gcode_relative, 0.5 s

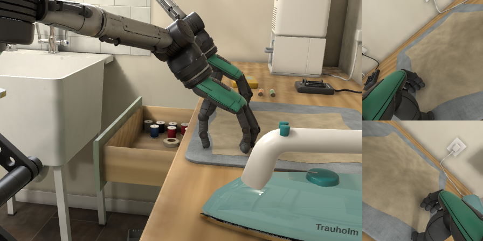R 593 17 194, 1 0 -100, 100 9 1, 57, tips 15 11 124, 21 83 125, 4 83 125, -12 84 122, -27 86 109. L 587 276 194, 1 0 -100, -100 -9 -1, 57, tips 14 -10 124, 21 -83 125, 4 -83 125, -12 -84 122, -28 -86 109. Camera 607 -720 471, -13 94 -31, 99 15 3

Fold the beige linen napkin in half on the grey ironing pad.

T1 G91 G1 X2.9 Y1.0 Z-0.1 A0.0 B0.0 C0.0 S38.7
T1 M100 (thumb) 0.1 5.7 0.2
T1 M100 (index) -0.1 -6.7 -0.3
T1 M100 (middle) 0.2 -2.8 -0.2
T1 M100 (ring) 0.1 -7.7 0.0
T1 M100 (little) -0.5 -6.7 0.4
T2 G91 G1 X3.2 Y0.0 Z-0.3 A0.0 B0.0 C0.0 S39.0
T2 M100 (thumb) 0.6 -5.8 -0.2
T2 M100 (index) -0.2 4.9 -0.1
T2 M100 (middle) -0.3 5.4 -0.4
T2 M100 (ring) 0.0 7.8 0.0
T2 M100 (little) 0.1 9.0 0.1
